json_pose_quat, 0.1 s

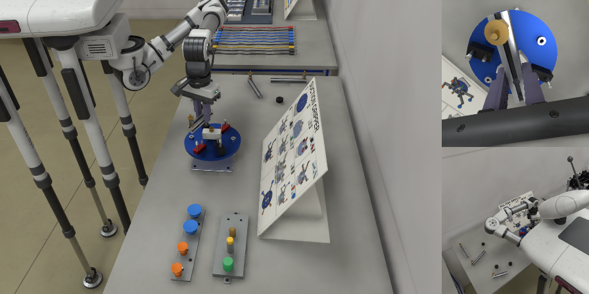R 499 -210 183, 0 1 -100, -85 52 0, 20. Base. Camera 607 -1133 820, -5 77 -63, 100 2 -5
{"arm": {"position": [0.499, -0.210, 0.183], "rotation": [0.002, -0.489, 0.873, 0.002], "gripper": 0.020}, "base": [0.000, 0.000, 0.000]}

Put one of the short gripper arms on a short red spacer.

{"arm": {"position": [0.478, -0.251, 0.178], "rotation": [-0.001, -0.458, 0.889, -0.001], "gripper": 0.000}}
